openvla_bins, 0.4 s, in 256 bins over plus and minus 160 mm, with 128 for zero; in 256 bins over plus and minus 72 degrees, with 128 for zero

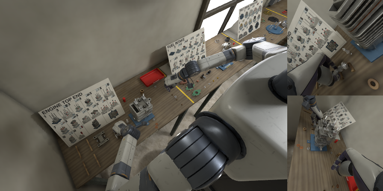R 169 -35 946, 0 54 84, -100 -3 3, 0, tips 8 53 120, 18 43 121, 6 46 65, -10 43 56, -22 42 51. L -142 235 911, -16 62 77, 59 68 -44, 6, tips 15 -32 124, 16 -61 125, 7 -45 63, -10 -43 56, -22 -42 51. Base. Camera 950, 0 -54 -84

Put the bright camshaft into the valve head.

128 128 128 128 128 128 0 128 128 128 128 128 128 128 128 128 128 128 128 128 128 128 129 120 117 128 128 128 0 128 128 128 128 128 128 128 128 128 128 128 128 128 128 128 128 128 128
